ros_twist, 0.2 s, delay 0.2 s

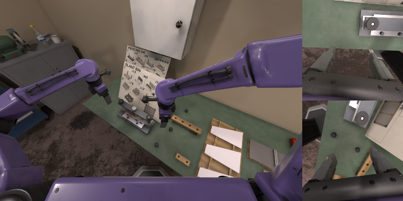R 382 -58 198, 1 1 -100, 100 -1 1, 80. L 516 281 196, 1 0 -100, -66 -76 0, 80. Base. Head 0 52. Camera 125 1 672, 62 0 -79, 0 -100 0

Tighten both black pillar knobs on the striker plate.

right_twist: {linear: {x: -0.044, y: -0.083, z: 0.034}, angular: {x: 0.00, y: 0.00, z: 0.00}}
right_gripper: {position: 0.080}
left_twist: {linear: {x: -0.032, y: 0.090, z: 0.033}, angular: {x: 0.00, y: 0.00, z: 0.00}}
left_gripper: {position: 0.080}
cmd_vel: {linear: {x: 0.000, y: 0.000}, angular: {z: 0.00}}
head: {pan: 0.00, tilt: 0.00}
